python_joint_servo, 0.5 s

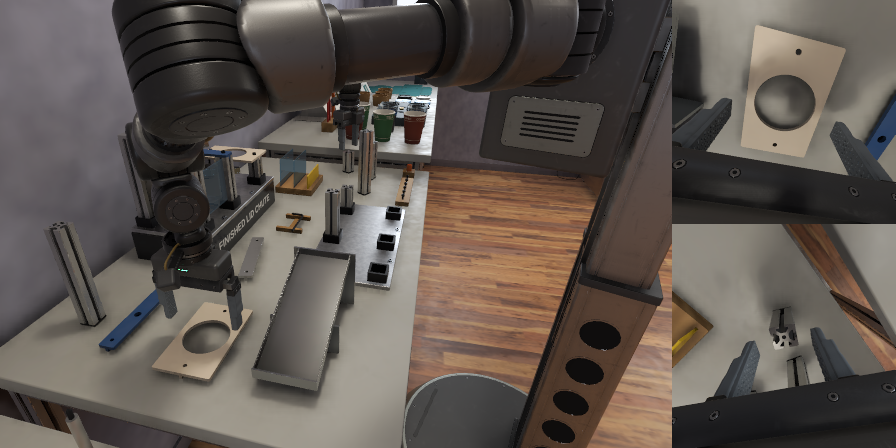R joints 88 18 -128 37 -63 28 -53, 672 -365 902, 0 0 -100, -18 -98 0, 58. L joints 89 60 -120 93 -59 -2 51, 461 486 861, 0 0 -100, 95 31 0, 110. Torso joints 800. Base. Camera 14 800 1301, 46 -75 -47, -85 -52 1
right.servo_j([1.543, 0.318, -2.228, 0.654, -1.105, 0.491, -0.925])
right.gripper.move(0.058)
left.servo_j([1.551, 1.048, -2.091, 1.630, -1.038, -0.040, 0.890])
left.gripper.move(0.110)
torso.move(0.800)
base.move(0.000, 0.000, 0.000)

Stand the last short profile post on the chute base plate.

right.servo_j([1.478, 0.290, -2.250, 0.575, -1.056, 0.520, -0.924])
left.servo_j([1.502, 1.018, -2.121, 1.581, -0.966, -0.041, 0.877])
torso.move(0.803)
